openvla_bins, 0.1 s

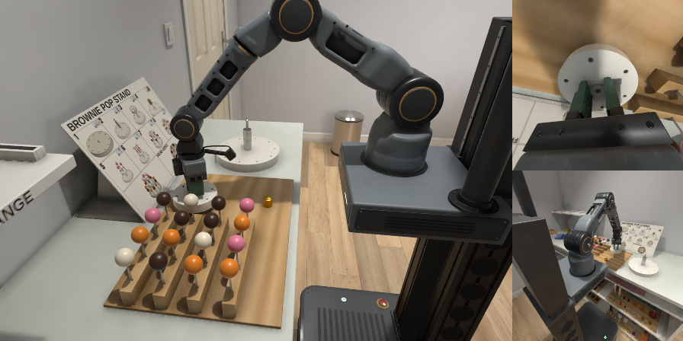R -164 48 876, 1 86 50, 35 47 -81, 23. Base. Camera 539, -1 -86 -50

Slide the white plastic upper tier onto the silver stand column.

129 117 124 128 128 128 0 128 128 128
